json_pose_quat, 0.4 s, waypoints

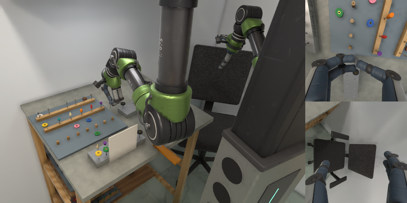R 430 -311 260, 73 -20 -65, 61 -23 76, 126, tips 0 -75 146, 12 74 147, -12 74 147. L 434 233 88, 1 1 -100, 96 29 1, 0, tips 0 9 130, 12 -10 131, -12 -7 130. Base. Camera -324 471 629, 72 -42 -55, -45 -89 9
{"right": {"position": [0.430, -0.311, 0.260], "rotation": [0.323, 0.738, 0.529, 0.265], "gripper": 0.126, "thumb": [0.000, -0.075, 0.146], "index": [0.012, 0.074, 0.147], "middle": [-0.012, 0.074, 0.147]}, "left": {"position": [0.434, 0.233, 0.088], "rotation": [0.000, -0.594, -0.804, -0.007], "gripper": 0.000, "thumb": [0.000, 0.009, 0.130], "index": [0.012, -0.010, 0.131], "middle": [-0.012, -0.007, 0.130]}, "base": [0.000, 0.000, 0.000]}

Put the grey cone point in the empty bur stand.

{"right": {"rotation": [0.323, 0.738, 0.530, 0.265]}, "left": {"position": [0.434, 0.145, 0.076], "rotation": [-0.002, -0.672, -0.741, -0.004], "gripper": 0.001, "thumb": [0.000, 0.007, 0.129], "index": [0.012, -0.007, 0.130], "middle": [-0.012, -0.008, 0.130]}}
